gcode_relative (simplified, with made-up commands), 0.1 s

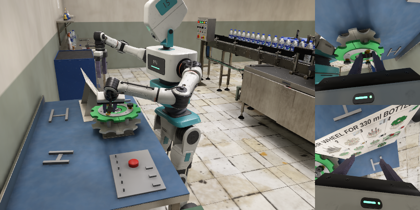R 360 -380 258, 0 0 -100, -64 -77 0, 98. L 495 107 191, -15 -67 -72, 96 -26 4, 35. Base. Camera 897 1263 699, -48 -79 -37, -86 52 1

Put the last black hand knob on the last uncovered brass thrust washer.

T2 G91 G1 X-2.2 Y-11.9 Z2.7 A-6.3 B2.3 C0.2 S0.3
